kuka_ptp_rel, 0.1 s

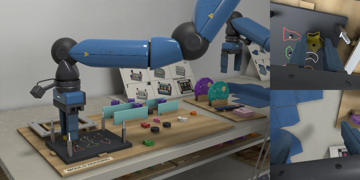R joints 8 11 103 0 -114 -8, 485 -272 141, 0 0 -100, 0 100 0, 94. L joints 49 24 67 0 -91 -143, 410 594 48, 0 0 -100, 100 -7 0, 30. Torso joints 793. Base. Camera -318 960 345, 76 -62 -21, -63 -77 1

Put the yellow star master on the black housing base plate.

L: PTP_REL {A1 -0.02, A2 0.09, A3 -0.55, A4 0.00, A5 0.46, A6 0.02}
L: GRIP(0.0)
